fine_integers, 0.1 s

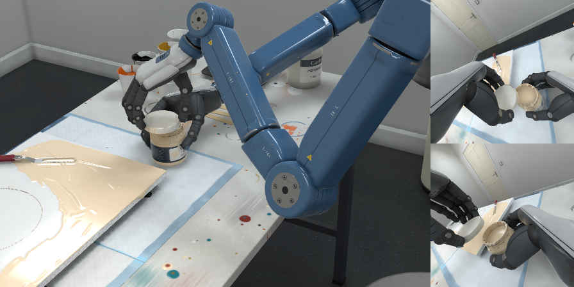R 707 196 61, -16 89 -42, 98 18 0, 81, tips 22 16 177, 30 116 178, 5 120 178, -18 118 172, -39 115 156. L 684 243 161, 0 0 -100, -87 -50 0, 80, tips 22 -19 177, 30 -120 178, 5 -121 178, -18 -114 173, -39 -116 155. Camera -211 1480 1004, 44 -73 -52, -86 -50 -3
70744,19598,6143,-13569,-16262,-8726,8118,2223,1555,17668,3019,11628,17817,543,11977,17763,-1772,11825,17236,-3922,11479,15551,68397,24296,16053,-27210,15686,35,8014,2170,-1893,17650,2977,-12007,17793,516,-12067,17779,-1755,-11356,17252,-3882,-11625,15516

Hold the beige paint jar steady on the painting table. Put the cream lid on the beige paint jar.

70771,19511,6140,-13590,-16245,-8700,6627,2366,4730,17184,2896,9799,17647,553,11172,17693,-1702,11377,17282,-3922,11480,15550,68385,24300,16041,-27208,15699,-20,6518,2291,-4808,17161,2909,-10201,17637,565,-10852,17605,-1756,-11410,17250,-3879,-11619,15516
